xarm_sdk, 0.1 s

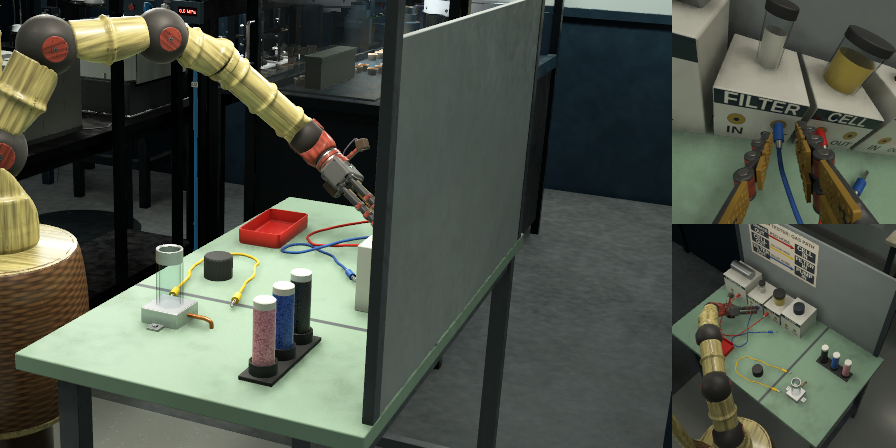R 801 219 79, 66 -52 -54, -38 -86 35, 28. Camera 681 -1843 720, 0 95 -30, 100 1 4
arm.set_servo_cartesian([800.8, 218.7, 78.7, 147.0, -49.8, 2.4])
arm.set_gripper_position(181)

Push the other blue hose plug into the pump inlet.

arm.set_servo_cartesian([781.2, 212.2, 90.0, 147.3, -49.7, -6.8])
